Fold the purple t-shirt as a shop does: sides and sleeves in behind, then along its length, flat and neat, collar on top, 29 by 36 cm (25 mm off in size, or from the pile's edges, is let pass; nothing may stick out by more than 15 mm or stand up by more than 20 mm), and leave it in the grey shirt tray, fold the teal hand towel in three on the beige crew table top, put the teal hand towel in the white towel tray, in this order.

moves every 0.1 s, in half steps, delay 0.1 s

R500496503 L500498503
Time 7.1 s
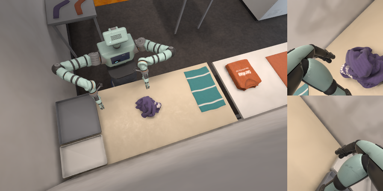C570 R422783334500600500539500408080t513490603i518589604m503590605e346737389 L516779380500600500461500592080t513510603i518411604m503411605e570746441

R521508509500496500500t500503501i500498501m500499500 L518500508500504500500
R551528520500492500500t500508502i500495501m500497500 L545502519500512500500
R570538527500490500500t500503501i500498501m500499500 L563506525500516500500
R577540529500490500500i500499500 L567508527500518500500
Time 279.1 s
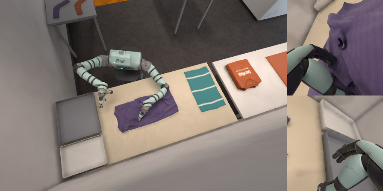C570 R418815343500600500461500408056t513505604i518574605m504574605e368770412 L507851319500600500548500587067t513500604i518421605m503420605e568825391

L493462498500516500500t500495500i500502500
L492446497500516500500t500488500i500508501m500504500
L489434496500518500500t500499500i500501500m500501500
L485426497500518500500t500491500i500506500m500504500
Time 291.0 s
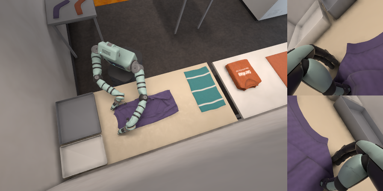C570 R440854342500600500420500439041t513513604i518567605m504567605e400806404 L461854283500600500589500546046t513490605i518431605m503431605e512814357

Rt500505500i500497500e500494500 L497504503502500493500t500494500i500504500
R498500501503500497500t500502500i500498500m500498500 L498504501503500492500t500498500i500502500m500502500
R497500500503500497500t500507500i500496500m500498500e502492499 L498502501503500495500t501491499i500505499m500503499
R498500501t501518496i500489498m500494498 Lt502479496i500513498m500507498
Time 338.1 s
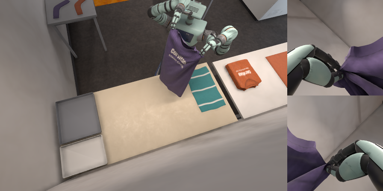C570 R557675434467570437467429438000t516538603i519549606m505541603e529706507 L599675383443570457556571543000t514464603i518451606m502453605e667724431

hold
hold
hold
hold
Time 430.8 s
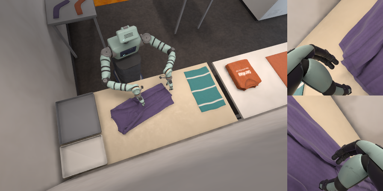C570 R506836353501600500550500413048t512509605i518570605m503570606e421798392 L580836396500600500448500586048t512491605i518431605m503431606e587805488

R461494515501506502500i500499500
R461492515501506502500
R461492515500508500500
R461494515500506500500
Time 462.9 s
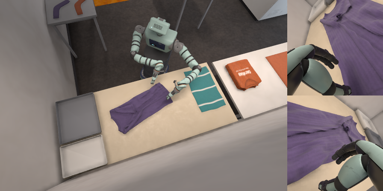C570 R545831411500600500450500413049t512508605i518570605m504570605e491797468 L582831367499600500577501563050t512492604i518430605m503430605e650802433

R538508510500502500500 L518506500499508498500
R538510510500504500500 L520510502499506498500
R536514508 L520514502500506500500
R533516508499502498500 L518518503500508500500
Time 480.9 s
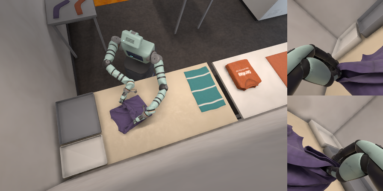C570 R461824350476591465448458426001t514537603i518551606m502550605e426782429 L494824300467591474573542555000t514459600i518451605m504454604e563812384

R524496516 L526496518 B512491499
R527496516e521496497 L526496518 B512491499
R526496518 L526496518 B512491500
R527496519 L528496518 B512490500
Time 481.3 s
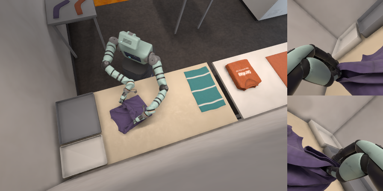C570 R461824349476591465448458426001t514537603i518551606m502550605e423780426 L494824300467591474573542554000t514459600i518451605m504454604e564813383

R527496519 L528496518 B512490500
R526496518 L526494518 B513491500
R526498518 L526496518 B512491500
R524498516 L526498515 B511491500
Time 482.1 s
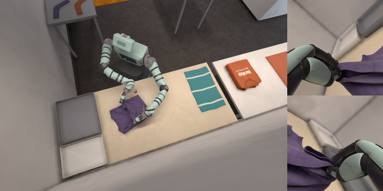C570 R461824349476591465448458426001t514537603i518551606m502550605e420780420 L494824300467591475573542554000t514459600i518451605m504454604e564813383

R515496511 L512496511 B506495500
R511496509 L509496508 B505496500
R504496507 L505496506 B503498500
L504496505
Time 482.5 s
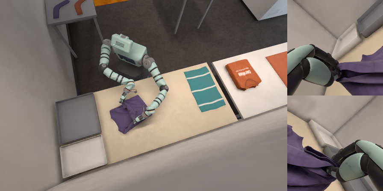C570 R460824349476591465448458426001t514537603i518551606m502550605e419780419 L494824300467591475573542554000t514459600i518451605m504454604e564813382

hold
hold
hold
hold
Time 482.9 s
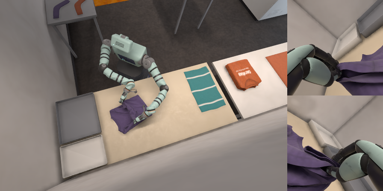C570 R461824350476591465448458426001t514537603i518551606m502550605e419780419 L494824300467591475573542554000t514459600i518451605m504454604e564813383

hold
hold
hold
R486506496 L488504495498500501500
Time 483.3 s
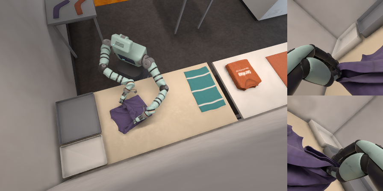C570 R461824350476591465448458426001t514537603i518551606m502550605e419780419 L494824300467591475573542554000t514459600i518451605m504454604e564813383

R471514488498502501500 L474514485
R466518482497504503500 L469518482498500501500
R467518483 L473518484497500503500
R470516486498502501500 L477516485
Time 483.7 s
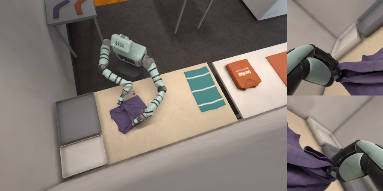C570 R453829345474590465447456427001t514537603i518551606m502550605e416783418 L488829296465590474572544554000t514459600i518451605m504454604e557816380

R474514488497502503500 L475514487497498503500
R474516488497502503500 L475516487497498503500
R474516488496504501500 L478514487497500503500
R475516490 L480514488497500503500
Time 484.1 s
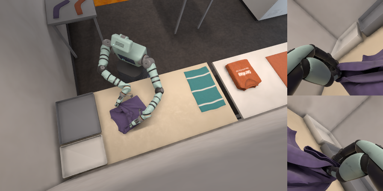C570 R449833342472589463446454429001t514537603i518551606m502550605e414787418 L484833292464589473571546553000t514459600i518451605m504454604e551819378

R478516490498502501500 L481516490
R479514491498502501500 L482514492498500501500
R481514493498502501500 L482512492497500503500
R481516493497502503500 L484512493
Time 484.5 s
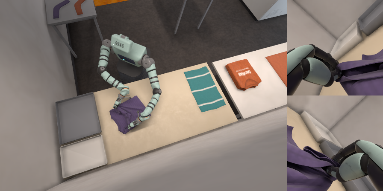C570 R444837339471588463445453431001t514537603i518551606m502550605e413790418 L479837289462588472570547553000t514459600i518451605m504454604e546821377

R484516493497502503500 L486514493498498501500
R484514493498504501500 L485514495
R485514495m502488494 L485512495498500501500
R485514495497502500500 L485512495498500501500
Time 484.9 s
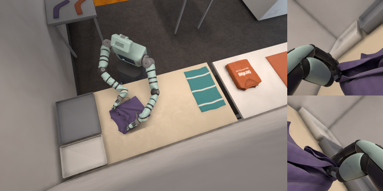C570 R440842336469588463444452433001t515537603i518551606m504550605e414793418 L476841286461587471570549553000t514459600i518451605m504454604e541823376

R485514495497502500500 L488512495
R486516496498502501500 L489512496498500501500
R490514498498502501500 L490508498497500503500
R493506501498502501500
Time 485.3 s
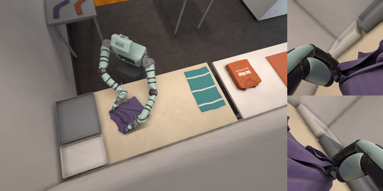C570 R438845334468587463443451434001t515537603i518551606m505550605e414796418 L474844285460587470569550552000t514459600i518451605m504454604e537824376

L498498504
hold
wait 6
R501496504
R505498506 L502496506
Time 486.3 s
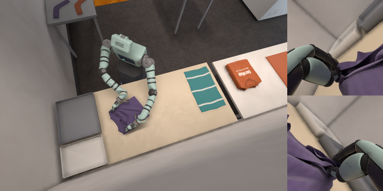C570 R438845335467587462443450434001t515537603i518551606m505550605e414796418 L474845285460587470569550552000t514459600i518451605m504454604e537824376

R509498511e511498498 L507496508
R513498512 L508496509
R513496512 L508498509
R510498512 L507498508
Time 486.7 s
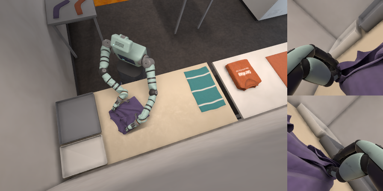C570 R440846336467587462443450434001t515537603i518551606m505550605e416796418 L475845286460587470569550552000t514458600i518451605m504454604e539825376

R510498512 L505496509
R512498511 L506496510
R513498512 L508498509
R513498512 L508498509
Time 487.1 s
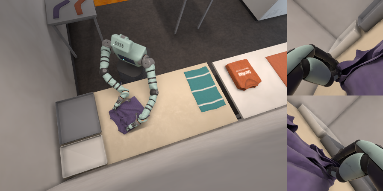C570 R443846338467587462443450434001t515537603i518551606m505550605e417796418 L477845287460587470569550552000t514458600i518451605m504454604e541826377

R512498511 L507496508
hold
R500496506
R498496504
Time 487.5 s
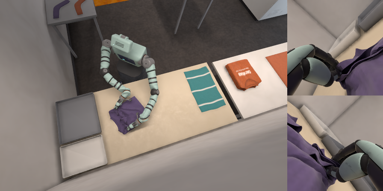C570 R445846339467587462443450434001t515537603i518551606m505550605e418796418 L478845287460587470569550552000t514458600i518451605m504454604e542826378

hold
hold
hold
R494494502505500496500 L497494503503500495500
R489492499511498491500 L494492500508502488500
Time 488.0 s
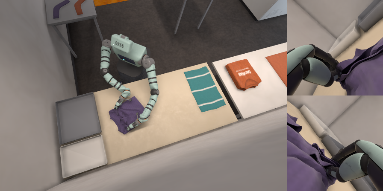C570 R445846339468587463443451434001t515537603i518551606m505550605e417796418 L478846287461587470569549552000t514459600i518451605m504454604e542825377

R487492498512498490500 L492490497510502487500
R490490498511498488500 L492488497510502487500
R490490498511498488500 L493488498510502487500
R489490499512498490500 L493490498510500487500
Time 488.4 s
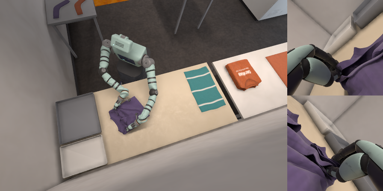C570 R443845338476592471440462429001t515537603i518551606m505550605e414794418 L477845286469592478575538554000t514459600i518451605m504454604e536819374

R487492498512498490500 L493490498508500488500
R489492499512498490500 L493488498508502488500
R489490499512498490500 L493488498508502485500
R490490498509498489500 L493490501508502485500
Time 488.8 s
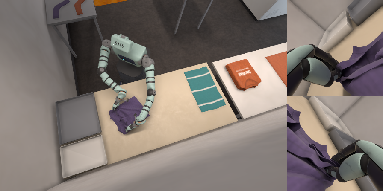C570 R441844337483597480439474425001t515536603i518551606m505550605e411793418 L475844285478596485579527556000t514459600i518451605m504454604e529812371

R493492501506498495500
hold
L501494504
hold
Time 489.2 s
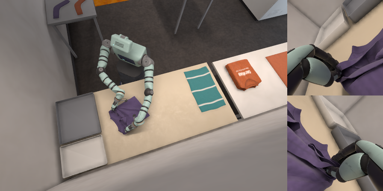C570 R440844337487598484439479424001t515536603i518551606m505550605e410793418 L475843284483598488580521556000t514459600i518451605m504454604e526809370

hold
L498496507
hold
R498498504 L499496508
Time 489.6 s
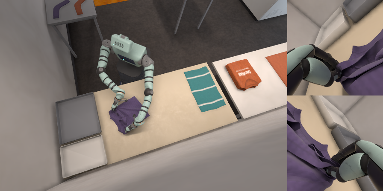C570 R440844337487598484439479424001t515536603i518551606m505550605e410793418 L475843284483598488580521556000t514459600i518451605m504454604e525809370

hold
R497498503
L501494507
hold
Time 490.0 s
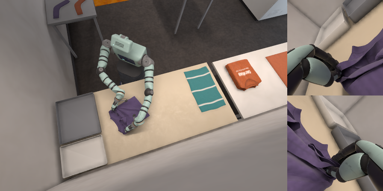C570 R439844337487598484439479424001t515536603i518551606m505550605e410793418 L475843284483598488580521556000t514459600i518451605m504454604e526809370

hold
hold
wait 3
R502496506 L501496507 B501499500
R505496506 L505496509 B502498500
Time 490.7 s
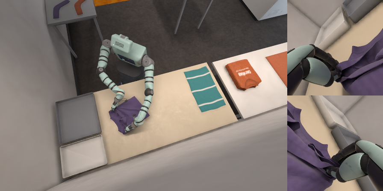C570 R439844337487598484439479424001t515536603i518551606m505550605e410793418 L475843285483598488580521556000t514459600i518451605m504454604e526810370

R507496508 L508496509 B503497500
R511496509 L512496511 B505496500
R515496511 L516496513 B507495500
R518498511 L519496513 B508493500
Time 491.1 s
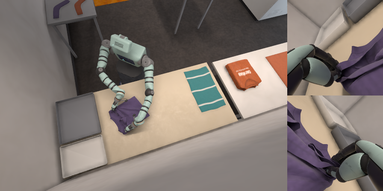C570 R440844337487598484439479424001t515536603i518551606m505550605e409793417 L475843285483598487580521556000t514459600i518451605m504454604e528812370

R519498513e517496498 L523496515 B509492500
R521496516 L524494516 B510492500
R527496516 L526494518 B511491500
R529496515 L527496516 B511490500
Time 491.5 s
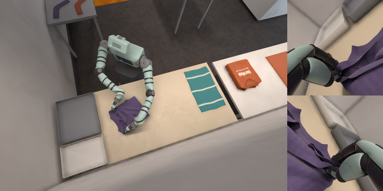C570 R440844337487598484439479424001t515536603i518551606m505550605e407792414 L475843285483598487580521556000t514459600i518451605m504454604e530814369

R526496515 L527496516 B511490500
R526496518 L528496518 B512490500
R526496518 L527496516 B512490500
R526498515 L524496516 B511491500
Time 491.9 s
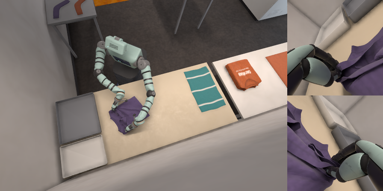C570 R440844337487598484439479424001t515536603i518551606m505550605e404792411 L475843285483598487580521556000t514459600i518451605m504454604e531816368

R525498513 L524496516 B510491500
R523496515 L525496513 B509492500
R517494514 L519494513 B508493500
R515496511 L515496511502500499500 B507494499
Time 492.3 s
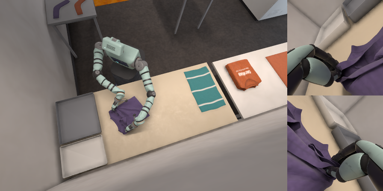C570 R440844337487598484439479424001t515536603i518551606m505550605e402792409 L475843285483598488580521556000t514459600i518451605m504454604e532816368

R513496510 L512496508 B506495500
R509496508 L509496508 B505496500
R505496506 L507496508
hold
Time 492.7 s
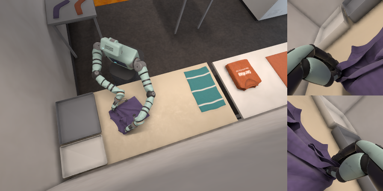C570 R439844337487598484439479424001t515536603i518551606m505550605e401792408 L475843285483598488580520556000t514459600i518451605m504454604e531816368

hold
hold
hold
hold
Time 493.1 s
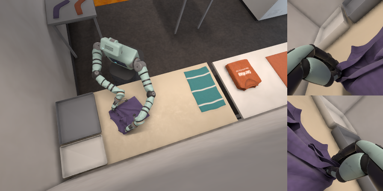C570 R440844337487598484439479424001t515537603i518551606m505550605e401792408 L475843285483598488580521556000t514459600i518451605m504453604e531816368

hold
hold
hold
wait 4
R497498503505502496500 L497498503503500495500
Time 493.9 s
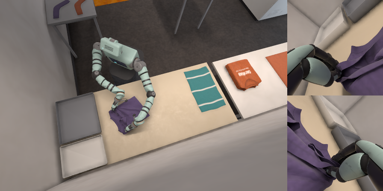C570 R440844337487598484439479424001t515537603i518551606m505550605e401792408 L475843285483598488580520556000t514459600i518451605m504454604e531816368

R496498501509502492500 L496498501505500490500
R493498501508502491500 L496498501507500489500
R494500502508504491500 L497498500508500488500
R496500501511504491500 L497498500508500488500
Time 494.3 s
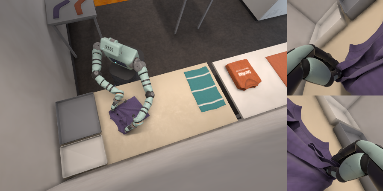C570 R439845336494599492436490424001t515536603i518551606m505550605e401793408 L475844285492600495582509557000t514459600i518451605m504454604e527813365

R496500501511502491500 L497498500507500489500
R494498502509502489500 L496498501507498489500
R493498501509502489500 L496498501508498488500
R496500501509504492500 L496496501507500489500
